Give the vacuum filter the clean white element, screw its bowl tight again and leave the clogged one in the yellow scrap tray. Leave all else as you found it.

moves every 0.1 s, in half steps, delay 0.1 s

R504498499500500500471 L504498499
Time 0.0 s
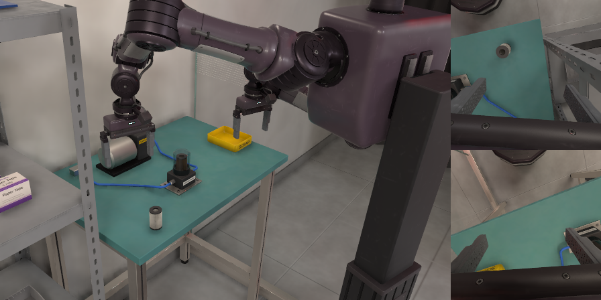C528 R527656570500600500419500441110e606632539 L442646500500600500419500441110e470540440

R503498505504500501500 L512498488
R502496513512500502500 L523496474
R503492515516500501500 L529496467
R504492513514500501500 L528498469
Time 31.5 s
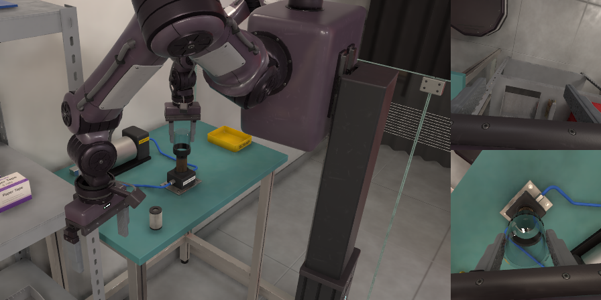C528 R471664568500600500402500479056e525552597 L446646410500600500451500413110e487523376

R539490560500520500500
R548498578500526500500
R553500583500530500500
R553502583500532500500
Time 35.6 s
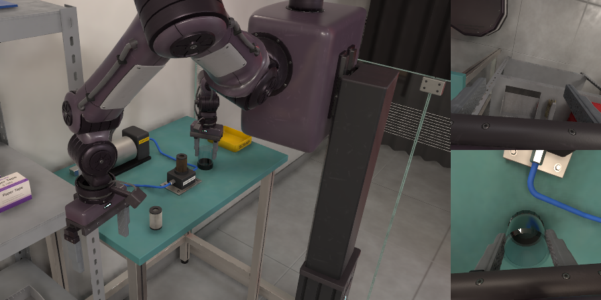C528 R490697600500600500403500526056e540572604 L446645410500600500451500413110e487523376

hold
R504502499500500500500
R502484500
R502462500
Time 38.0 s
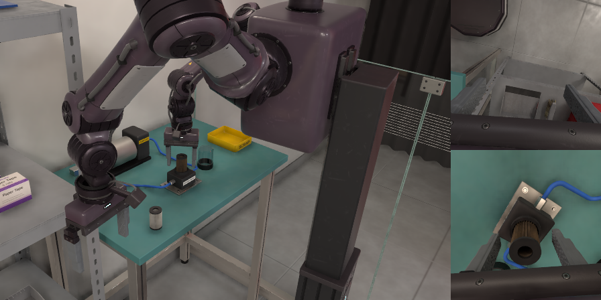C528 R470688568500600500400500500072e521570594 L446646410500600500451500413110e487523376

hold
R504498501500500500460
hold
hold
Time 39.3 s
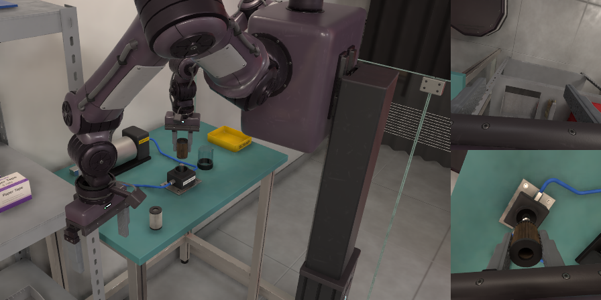C528 R471673569500600500400500501036e525562597 L446646410500600500451500413110e487523376

R533496561500518500500
R542504579500526500500
R546506590500530500500
R549506593500530500500
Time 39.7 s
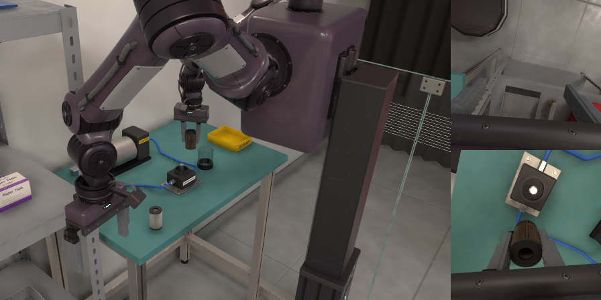C528 R478672584500600500401500517036e535560602 L446646410500600500451500413110e487523376

R550506591500530500500
R548504591500532500500
R547506593500532500500e544500513
R547506593502532500500e537502507
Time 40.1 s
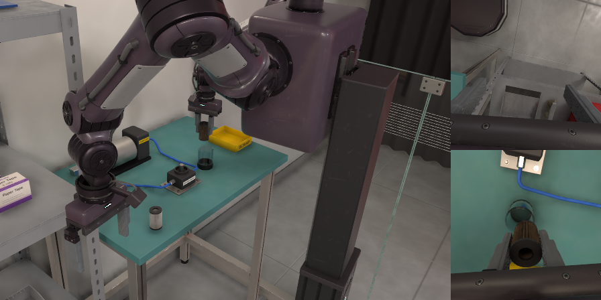C528 R489673604500600500408500540036e548561607 L446645410500600500451500413110e487523376

R547506593502532500500e533504506
R548506591500530500500e526506503
R547504593500530500500
R547504593502530500500
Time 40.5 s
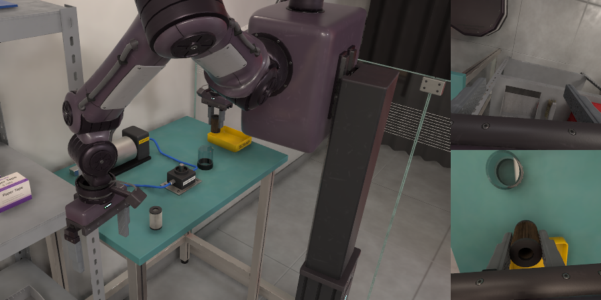C528 R499675625500600500420500560036e556561608 L446645410500600500451500413110e487523376

R548506591502526500500
R547508586500516500500e500522500
R542512579
R535532564
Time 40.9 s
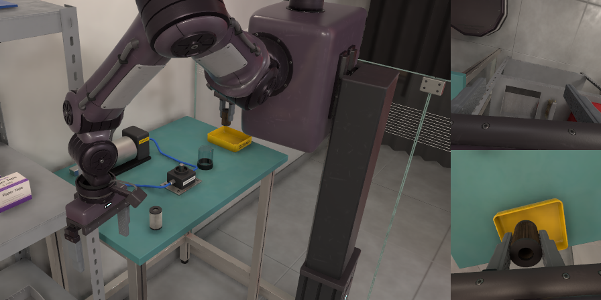C528 R509677645500600500431500573036e559564609 L446645411500600500451500413110e487523376

R524550545
R512550521
R503538505
R500520498
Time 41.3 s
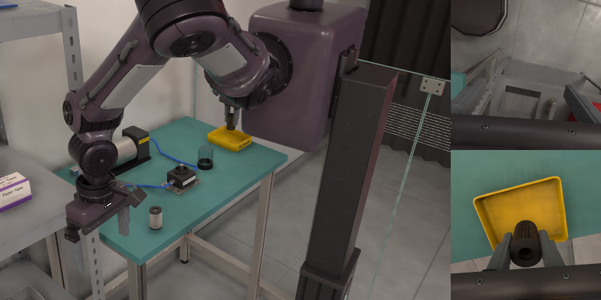C528 R513687654500600500431500572036e554572607 L446645411500600500451500413110e487523376

hold
hold
hold
hold
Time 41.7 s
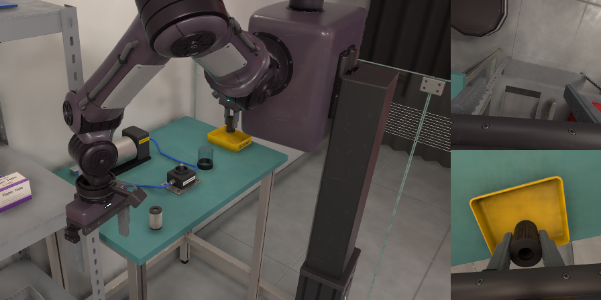C528 R513689654500600500431500572036e553573607 L446645411500600500451500413110e487523376

hold
R502516498
R502536498
R500542498
R500540498
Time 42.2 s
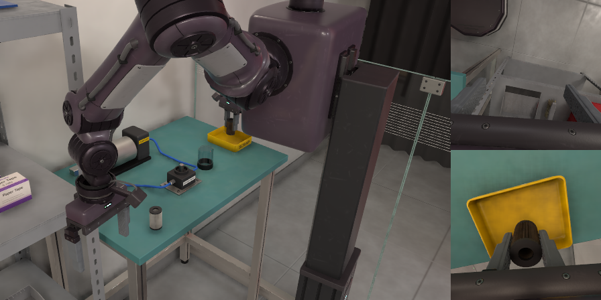C528 R513693654500600500431500572036e550577606 L446645411500600500451500413110e487523376

R502530498
R503520496
R502508498
R502502498
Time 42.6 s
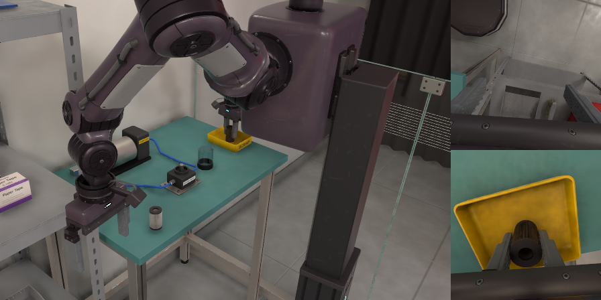C528 R513700654500600500431500572036e547583604 L446645411500600500451500413110e487523376

hold
hold
R502500500
hold
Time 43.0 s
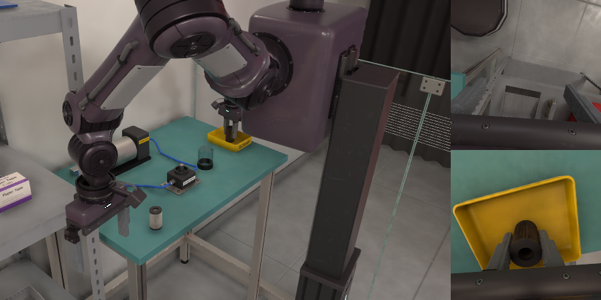C528 R513700654500600500431500572036e546583603 L446645410500600500451500413110e487523376

hold
R502500498
R502500498500500500523
hold
R503502496
hold
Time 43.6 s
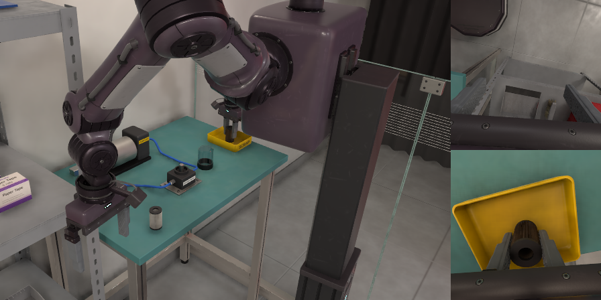C528 R513700654500600500431500572036e546583603 L446645410500600500451500413110e487523376

R502498498
R502482498
R502464498
R502440498
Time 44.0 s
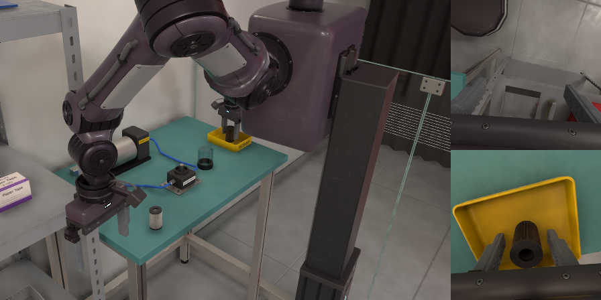C528 R513699654500600500431500572059e547582604 L446645411500600500451500413110e487523376

R503422496
R500424490
R494440477
R486462457
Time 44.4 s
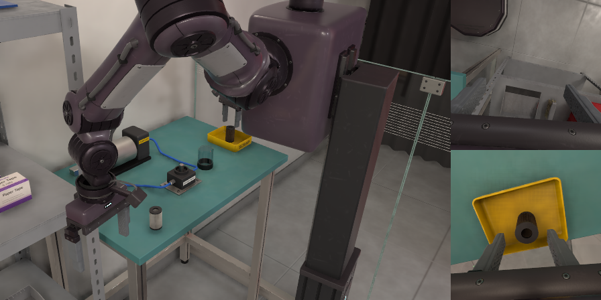C528 R513685653500600500431500572059e555571608 L446645411500600500451500413110e487523376

R478484437
R471496419
R467498408
R465498404500490500500
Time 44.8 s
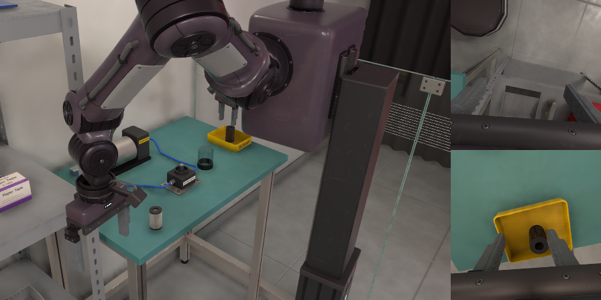C528 R508680640500600500431500572059e560566609 L446645411500600500451500413110e487523376

R465498404500478500500
R465498404500472500500
R465500404500470500500
R465500404498468500500
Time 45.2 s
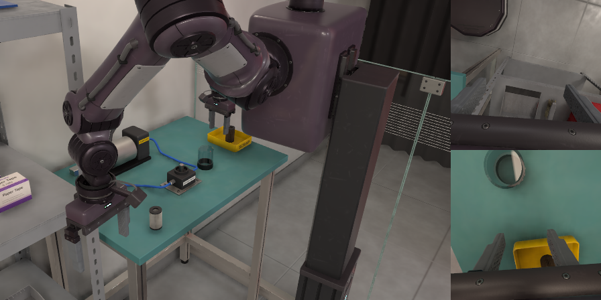C528 R500680619500600501422500562059e559566609 L446645410500600500451500413110e487523376

R465500404498468500500e454496493
R467500406500468502500
R465498404500468502500
R465498404500468500500
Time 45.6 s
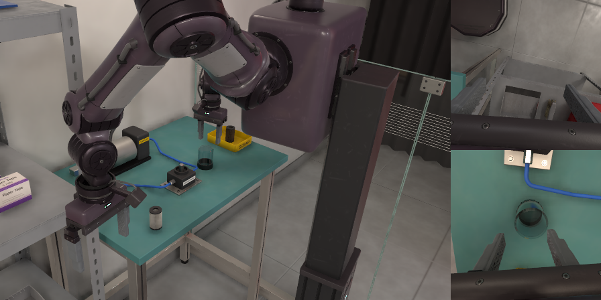C528 R491680598500600500409500541059e550565607 L446645410500600500451500413110e487523376

R465498404500470500500
R467500406498470500500
R467500406498470500500
R465498406500470500500
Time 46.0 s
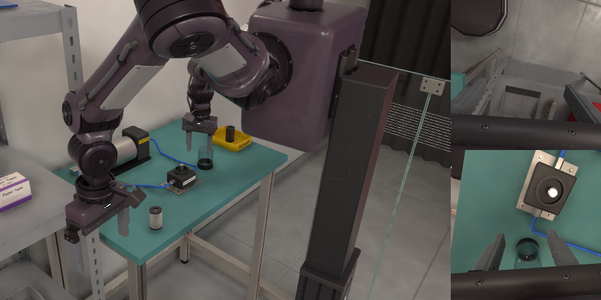C528 R483680576500600500402500518059e537567603 L446646410500600500451500413110e487523376

R467498406500472500500
R467500406500474500500
R467500406500474500500e429506448
R467498406500476502500
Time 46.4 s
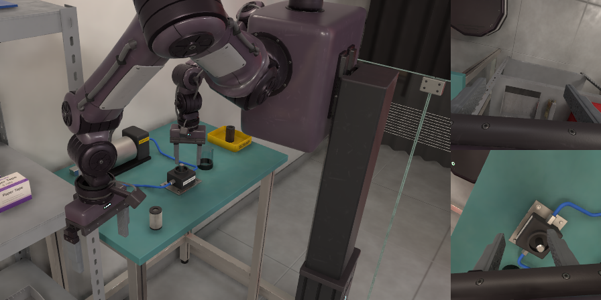C528 R475680555501600500400501496059e522569595 L446646410500600500451500413110e487523376

R465498406500478502500
R467498406500480500500
R469498408500482500500
R467498408500486502500
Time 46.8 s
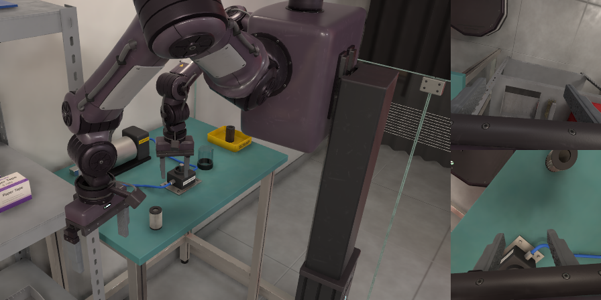C528 R467680534500600500402500478059e508571581 L446646410500600500451500413110e487523376

R467500408500488500500
R473504419500492500500
R478508435498496502500
R487518461
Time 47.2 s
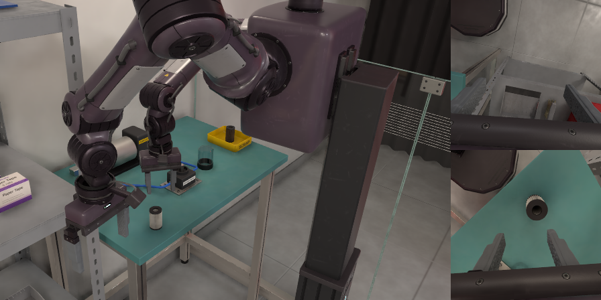C528 R459680514501600501405501469059e498574565 L446646410500600500451500413110e487523376

R495528483500502500500
R501522496
hold
hold
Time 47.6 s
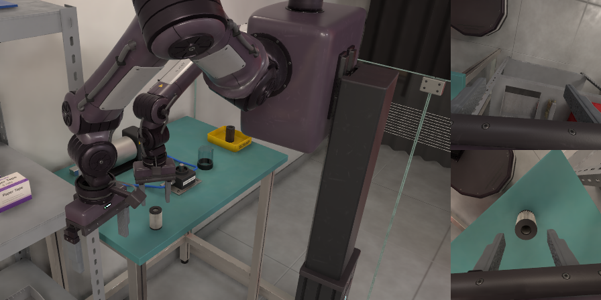C528 R457685508501600500405501470059e496578558 L446646410500600500451500413110e487523376

hold
hold
hold
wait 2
R504516503
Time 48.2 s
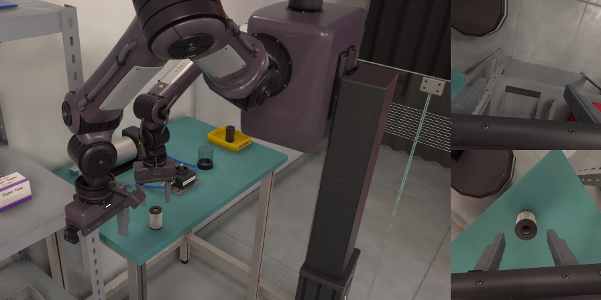C528 R457685508500600500405500470059e496578558 L446646410500600500451500413110e487523376

R504534501
R504548499
R502554498
R502548500
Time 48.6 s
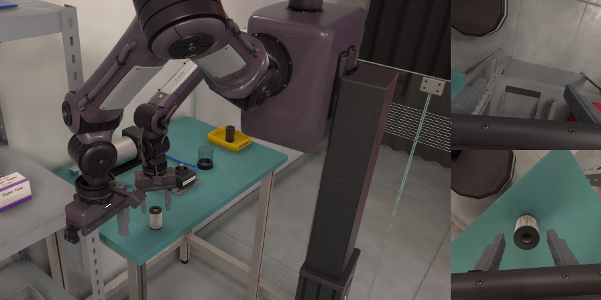C528 R457694508501600500405501470059e496582556 L446646410500600500451500413110e487523376

R502536500500500502469
R504518501
R504504503
hold
